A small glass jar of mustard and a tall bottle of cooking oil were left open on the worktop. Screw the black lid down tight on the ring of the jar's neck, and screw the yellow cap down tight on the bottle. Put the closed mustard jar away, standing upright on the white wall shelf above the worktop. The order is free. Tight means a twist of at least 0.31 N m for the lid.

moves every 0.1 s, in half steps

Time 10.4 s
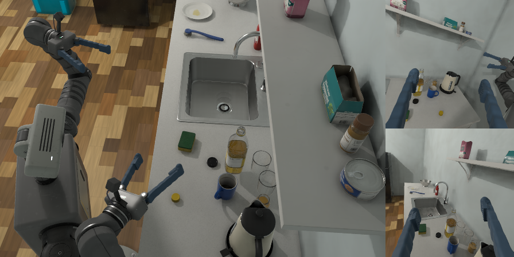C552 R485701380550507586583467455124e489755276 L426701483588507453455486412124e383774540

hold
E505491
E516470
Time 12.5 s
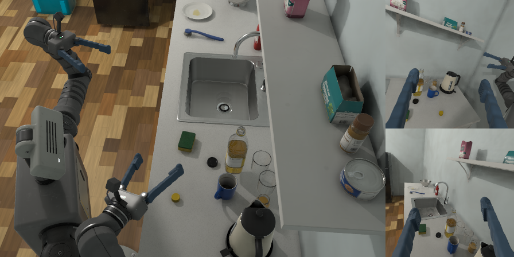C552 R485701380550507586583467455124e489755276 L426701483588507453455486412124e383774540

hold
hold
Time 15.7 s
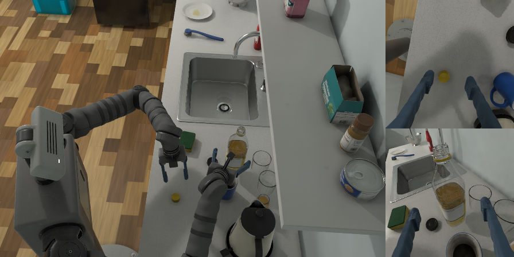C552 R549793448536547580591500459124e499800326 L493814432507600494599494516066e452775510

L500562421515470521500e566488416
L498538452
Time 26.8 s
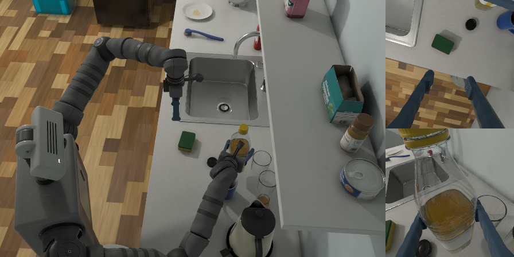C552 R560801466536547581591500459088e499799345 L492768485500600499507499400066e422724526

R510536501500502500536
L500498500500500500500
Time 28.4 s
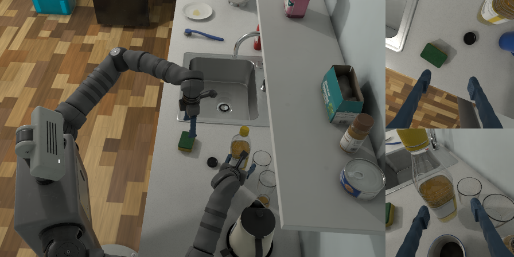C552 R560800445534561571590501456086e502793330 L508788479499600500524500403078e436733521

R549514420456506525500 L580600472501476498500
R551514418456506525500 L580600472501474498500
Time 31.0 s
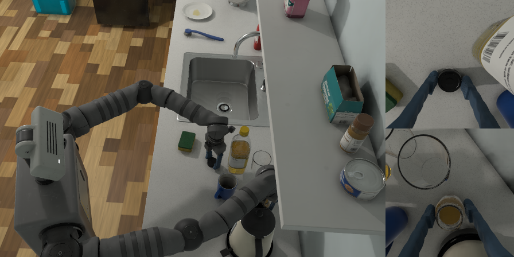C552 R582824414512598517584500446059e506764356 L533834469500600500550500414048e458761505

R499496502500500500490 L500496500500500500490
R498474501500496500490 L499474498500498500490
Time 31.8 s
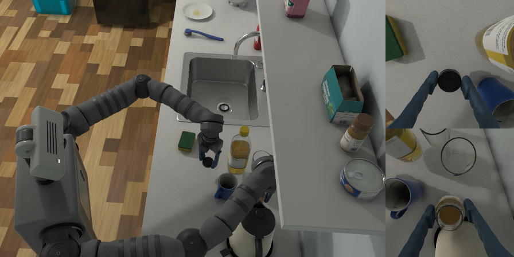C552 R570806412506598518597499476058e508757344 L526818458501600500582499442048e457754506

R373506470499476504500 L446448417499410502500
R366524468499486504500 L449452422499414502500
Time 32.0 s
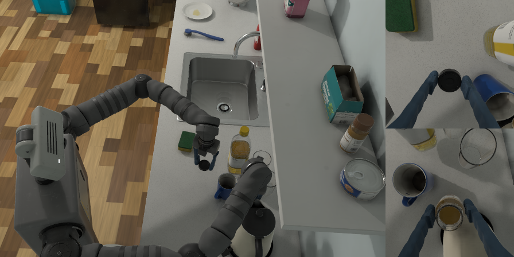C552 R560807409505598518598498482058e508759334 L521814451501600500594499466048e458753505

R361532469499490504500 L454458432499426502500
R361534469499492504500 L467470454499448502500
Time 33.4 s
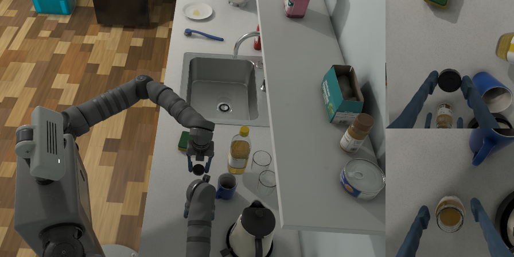C552 R517824400502598518600499492087e503776307 L516809443500600500600500495048e459752503

R499504502516500500500
R499506504529500500500
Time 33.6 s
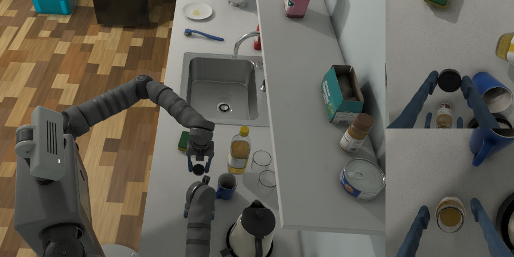C552 R517824400502597523600500492087e502777306 L516809443500600500600500495048e459752503

R501510504538500498500
R500510506542500497500e448574430 L501500482500494500500
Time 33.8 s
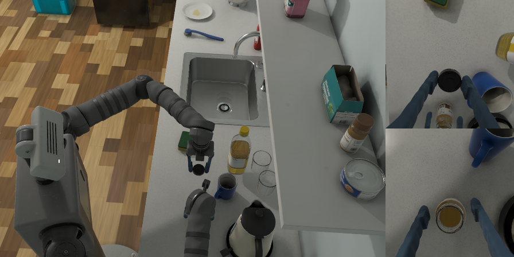C552 R517825400503594533600500492087e500782301 L516809443500600500600500495048e459752503

R500508506545500495500 L500498454500482500500
R501508504547500496500 L500498421500470500500e534516451
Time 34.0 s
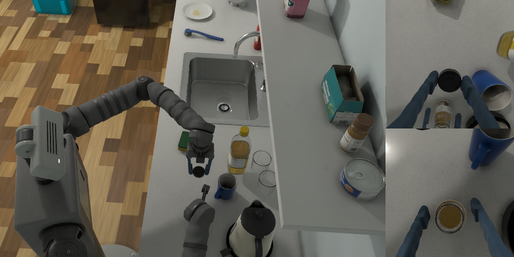C552 R517826401504589545600500492087e495788295 L516809439500600500600500500048e460753502

R501506504547502496500 L500496399500460500500
R501508504547502496500 L502496385500454500500
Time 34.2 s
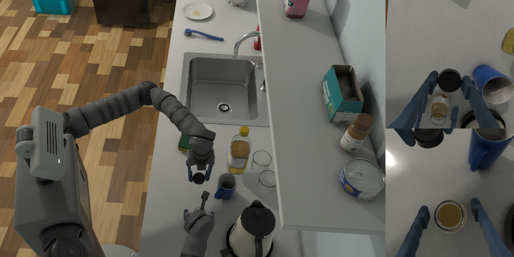C552 R517826401505582557600500492087e490794289 L516809430500600500599500512048e464754497

R501506504547500496500 L502496376501452498500
R499506504547500496500 L502496376501450498500
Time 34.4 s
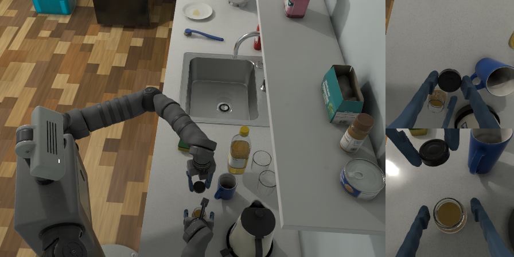C552 R517827402506574567600500492087e484799285 L517809420500600501596500526048e468755489

R501506504547500496500 L502496376498452499500
R501506504547500496500 L501496388498456499500
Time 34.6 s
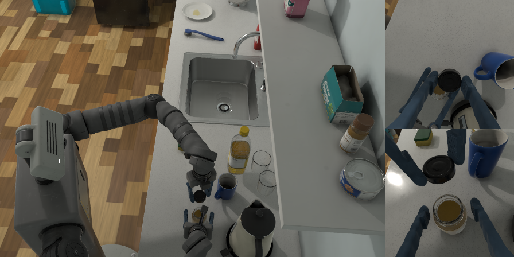C552 R517827402506567574600500492087e478803280 L517808412500600501593500537048e471756481

R501506504547500496500 L501498405498464499500
R501504502542500497500 L499498435500474500500
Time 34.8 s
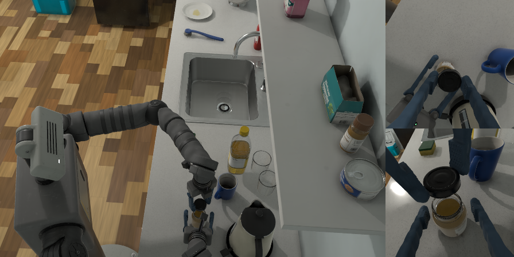C552 R517828402506556582600500492087e472807278 L517808403500600500588500547048e474756473

R499504502536502497460 L499498465
R502502501525502499460
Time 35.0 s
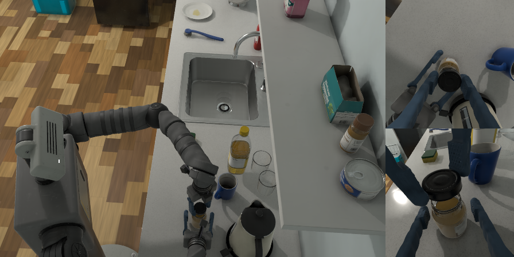C552 R517828403507545589600500492087e467811276 L517808399500600500585500553048e475756469

R500502500515502498460 L501500498
hold
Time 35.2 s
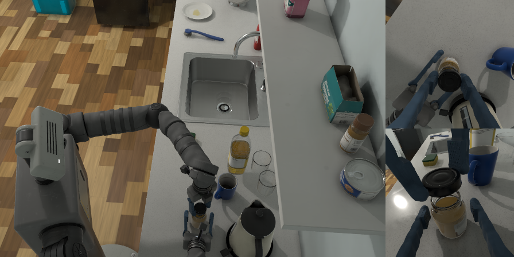C552 R517828402508541591600500491075e465812276 L517808399500600500585500553048e475757469

R499502502502500501460
R499500502500500500460
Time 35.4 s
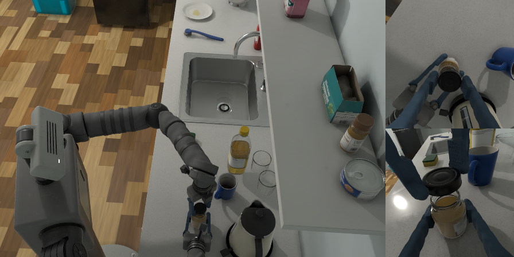C552 R517828403508541591600500491055e464813276 L517808399500600500585500553048e475757469

R499500502500500500490
R500500500500500500490
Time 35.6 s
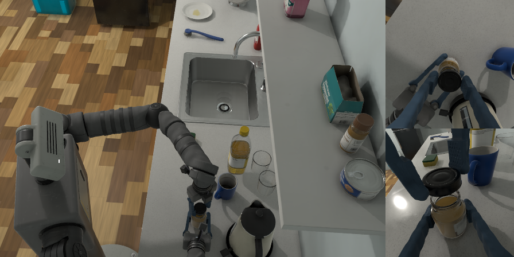C552 R517828403508541591600500491055e464813276 L517808399500600500585500553048e475757469

R500500500500500500490
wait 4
L499516498
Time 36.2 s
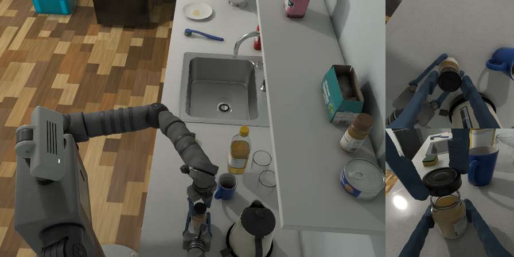C552 R517828403508541591600500491055e464813276 L517808399500600500585500553048e475757469

L499530498
L499536498
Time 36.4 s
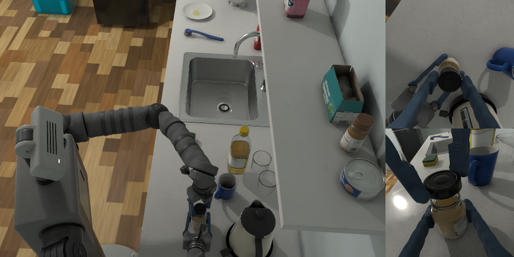C552 R517828403508541591600500491055e464813276 L517810399500600500585500553048e475758469

L499530498
hold
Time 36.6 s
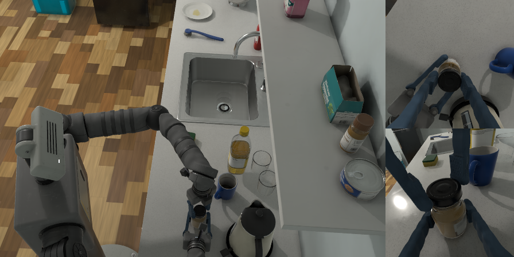C552 R517828403508541591600500491055e464813276 L517813399500600500585500553048e475760469

L500510500
hold
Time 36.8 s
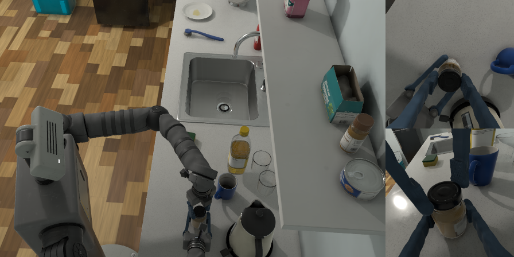C552 R517828403508541591600500491055e464813276 L517814398500600500585500553048e475760469

L500502500
hold
hold
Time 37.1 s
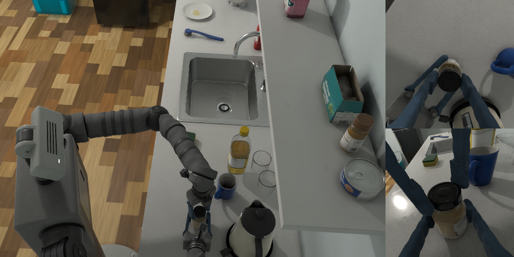C552 R517828403508541591600500491055e464813276 L517814398500600500585500553048e475761469

L500504500
L500508500500506500500
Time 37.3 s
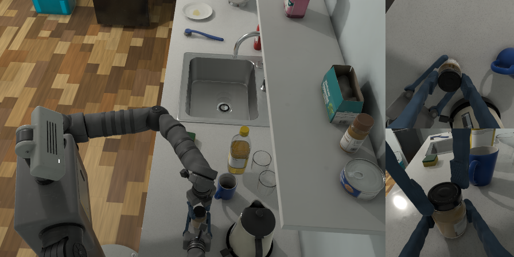C552 R517828403508541591600500491055e464813276 L517814398500600500585500553048e475761469

L500510500500544500500
L500506500500586500500
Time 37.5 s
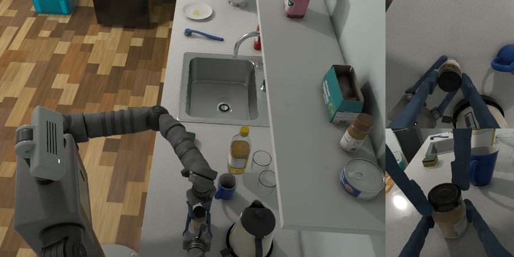C552 R517828403508541591600500491055e464813276 L517814398500600500591500542048e475761469

L502506501500620500500
L500506500500634500500e499476504
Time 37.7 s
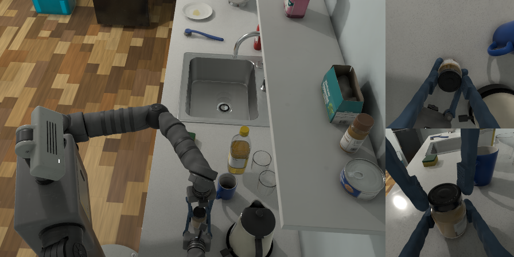C552 R517828403508541591600500491055e464813276 L517814398500600500600500508048e474758470

L500506500500638500500
L500506500500640500500
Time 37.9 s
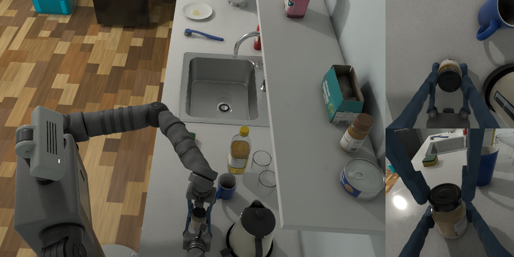C552 R517828403508541591600500491055e464813276 L517815398500600500598500478048e474756470

L500506500500640500500
L500506500500638500500
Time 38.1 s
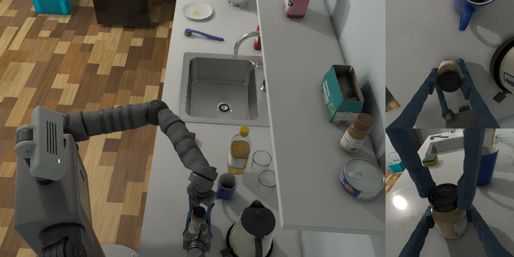C552 R517828403508541591600500491055e464813276 L517815398500600500575500434048e474753470

L500506500500638500500
L500506500500638500500
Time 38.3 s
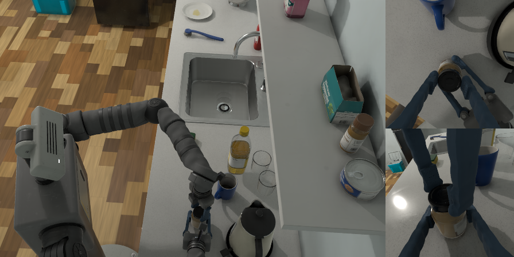C552 R517828403508541591600500491055e464813276 L517815398500600500543500410048e474750470

L498506499500640500500
L498506499500640500500e498482499
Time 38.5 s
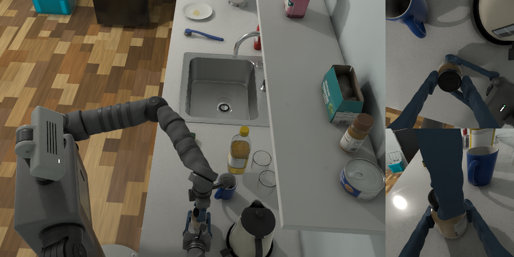C552 R517828403508541591600500491055e464813276 L517815398500600500504500400048e474748470

L498506499500638500500
L498506499500638500500
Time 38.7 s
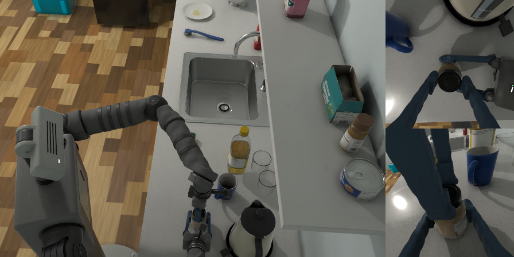C552 R517828403508541591600500491055e464813276 L517815398500600500465500406048e474746470

L498506501500638500500
L498506501500640500500
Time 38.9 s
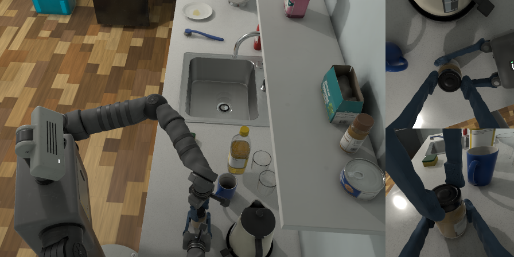C552 R517828403508541591600500491055e464813276 L517815398500600500439500421048e473744469

L498508501500640500500
L499508502502638501500
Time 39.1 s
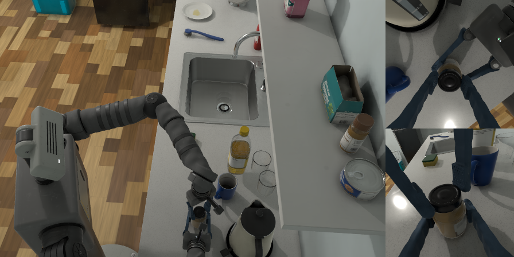C552 R517828403508541591600500491055e464813276 L517815398500600500413500451048e473742469

L499508502502638501500
L499508502502638501500
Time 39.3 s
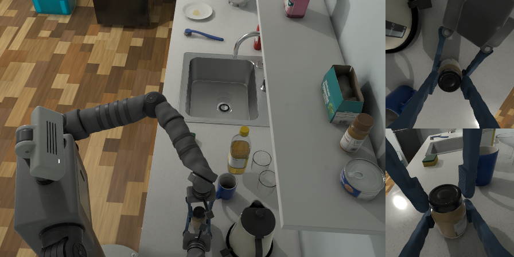C552 R517828403508541591600500491055e464813276 L517815398500600500400500499048e473741468

L499508502500640500500e498492499
L499508502500640500500e498494499
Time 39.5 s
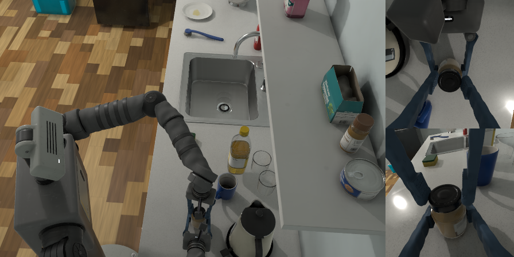C552 R517828403508541591600500491055e464813276 L517815398500600500408500538048e473739468

L499508502500638500500e499494498
L499508502502634501500e499492498
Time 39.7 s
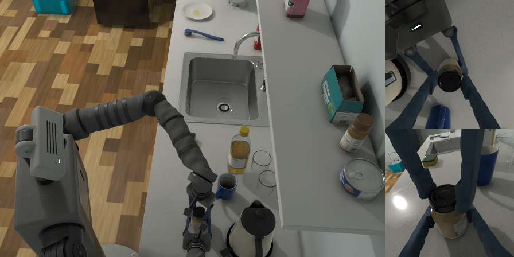C552 R517828403508541591600500491055e464813276 L516815398500600500429500570048e472738468

L501506502500616500500
L501506502500594500500
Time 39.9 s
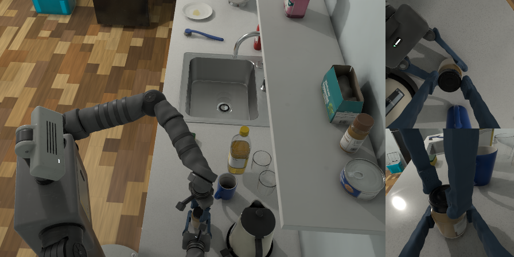C552 R518828403510541591599500489055e464813275 L517815398500600500454500589049e472738468

L501506502500560500500
hold
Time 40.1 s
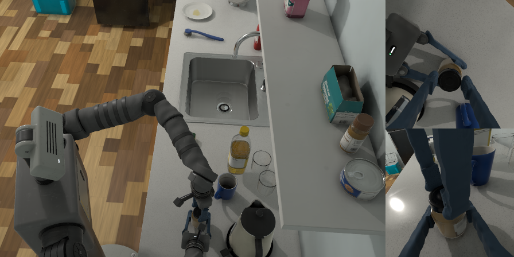C552 R518828403512541591599500487055e463813275 L517815398500600500467500594049e472737468

hold
L499510502500516500500
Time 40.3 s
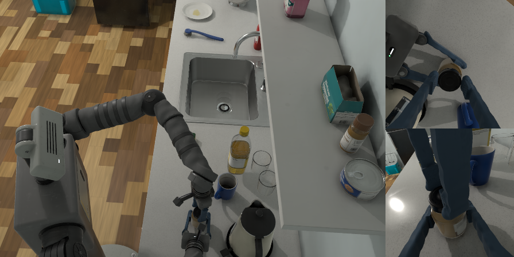C552 R518828403512541591599500487055e463813275 L517815398500600500468500595048e472737468

hold
hold
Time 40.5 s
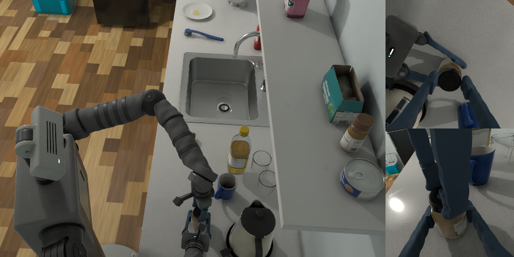C552 R518828403512541591599500487055e463813275 L517815398500600500469500595048e472737468

hold
L500510500500512500520
hold
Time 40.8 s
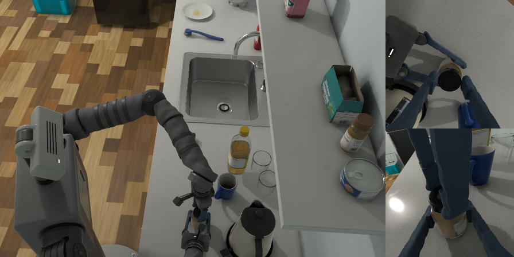C552 R518828403512541591599500487055e463813275 L517815398500600500469500595048e472737468

hold
hold
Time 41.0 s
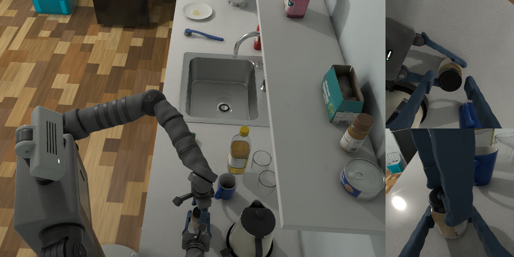C552 R517828403509541591600500491055e464813275 L517816398500600500472500596068e472737468

hold
hold
